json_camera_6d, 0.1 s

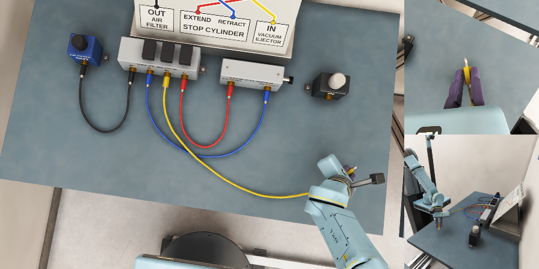R 390 108 1022, 57 -25 78, 53 84 -12, 14. Camera 1105, 0 -14 -99
{"arm": {"position": [0.390, 0.108, 1.022], "rotation": [0.624, -0.484, -0.613, 0.532, 0.838, -0.120], "gripper": 0.014}}

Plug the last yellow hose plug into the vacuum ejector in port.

{"arm": {"position": [0.382, 0.077, 1.026], "rotation": [0.560, -0.575, -0.596, 0.656, 0.747, -0.104], "gripper": 0.000}}
